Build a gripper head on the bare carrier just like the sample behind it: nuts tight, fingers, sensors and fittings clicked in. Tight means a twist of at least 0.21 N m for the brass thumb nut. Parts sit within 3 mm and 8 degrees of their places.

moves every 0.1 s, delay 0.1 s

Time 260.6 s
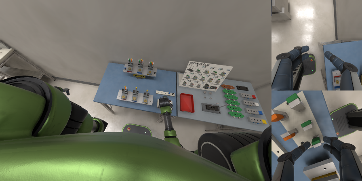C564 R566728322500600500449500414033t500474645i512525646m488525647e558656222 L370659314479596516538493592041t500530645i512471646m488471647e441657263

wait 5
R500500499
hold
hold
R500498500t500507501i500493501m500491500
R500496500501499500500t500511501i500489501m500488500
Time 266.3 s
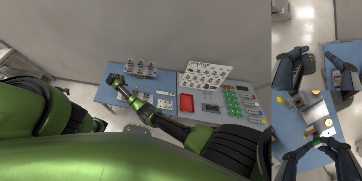C564 R468698358500600500448500415012t500484645i512517646m488509644e519638280 L371659314479596516538493592041t500530645i512471646m488471647e442657263

R503500500
R502501499
R501503499
R500505498
R500506498
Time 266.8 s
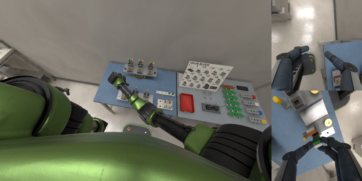C564 R469699358495600497446494416012t500484645i512517646m488509644e520639281 L371659314479596516538493592041t500530645i512471646m488471647e441657263

R500506498
R501507499
R501499499
hold
R501496499
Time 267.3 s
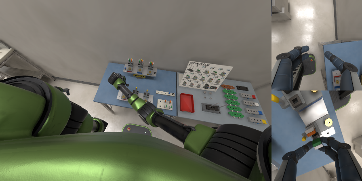C564 R468700358495600497447495416011t500484645i512517646m488509644e520638281 L371659314479596516538493592041t500530645i512471646m488471647e441657263

hold
hold
hold
R501497498
R501496499
